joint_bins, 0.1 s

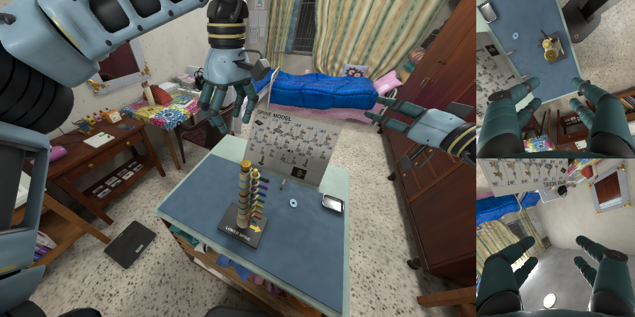R joints 40 104 -35 123 -99 5 134, 549 -320 457, 92 39 -11, -32 86 39, 59, tips 19 -38 131, 19 37 131, -19 37 131, -19 -38 131. L joints 125 19 -90 76 -60 108 -162, 448 60 471, 0 0 -100, -72 69 0, 45, tips 19 31 131, 19 -31 131, -19 -31 131, -19 31 131. Torso joints 770. Base. Camera 136 7 646, 73 8 -68, 11 -99 0

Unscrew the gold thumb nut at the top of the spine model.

129 127 127 128 123 128 132 135 128 128 128 128 128 128 128 128 128 128 128 128 128 128 128 128 128 128 128 104 128 128 128 128 128 128 128 128 128 128 128 128 120 128 128 128
